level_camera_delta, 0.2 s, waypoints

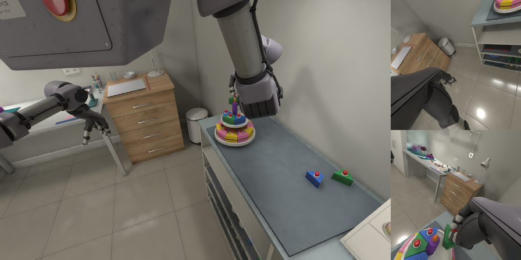R 143 383 789, -22 97 -14, -60 -2 80, 5, tips 15 36 124, 21 56 125, 5 58 125, -12 43 56, -28 40 50. L -460 431 609, -12 94 -32, -26 -34 -91, 96, tips 15 12 123, 26 -105 124, 5 -106 125, -16 -106 122, -40 -102 103. Base. Camera 604, -6 58 81, 99 11 0

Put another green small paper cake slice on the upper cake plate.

R480513505480517507495t501506498i500494498m500499499r500499500l500499501 L500500500501500500500 B500500500
